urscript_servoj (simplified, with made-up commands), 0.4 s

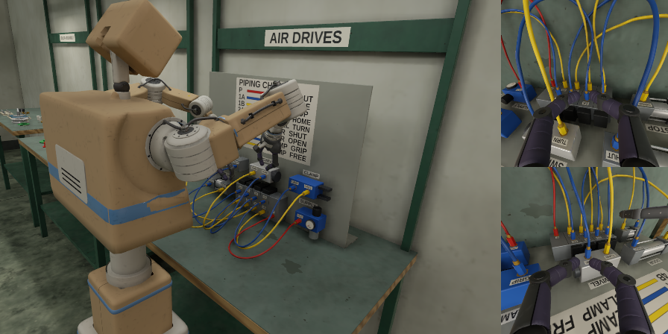R joints 111 6 -111 66 -51 22 73, 545 -35 268, 26 39 -89, -1 92 40, 13, tips 0 -15 146, 0 15 147. L joints 104 20 -111 88 -55 6 70, 496 120 183, 24 -26 -93, 3 96 -26, 13, tips 0 15 146, 0 -14 146. Torso joints 593. Base. Camera -339 -778 631, 70 65 -31, 69 -72 6
right: servoj([1.9329, 0.1131, -1.9453, 1.1526, -0.8861, 0.3855, 1.2692])
right: rq_move(228)
right: set_thumb([0.000, -0.015, 0.146])
right: set_index([0.000, 0.015, 0.147])
left: servoj([1.8171, 0.3556, -1.9318, 1.5319, -0.9574, 0.0962, 1.2286])
left: rq_move(228)
left: set_thumb([0.000, 0.015, 0.146])
left: set_index([0.000, -0.014, 0.146])
set_torso([0.593])
set_base([0.000, 0.000, 0.0000])

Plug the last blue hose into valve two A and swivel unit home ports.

right: servoj([2.0703, 0.0133, -1.9931, 1.1826, -1.0342, 0.3446, 1.3052])
right: set_index([0.000, 0.015, 0.146])
left: servoj([2.0245, 0.4062, -1.9118, 1.6168, -1.1225, 0.1616, 1.2559])
left: rq_move(229)
left: set_index([0.000, -0.014, 0.147])
set_base([0.000, 0.000, 0.0001])
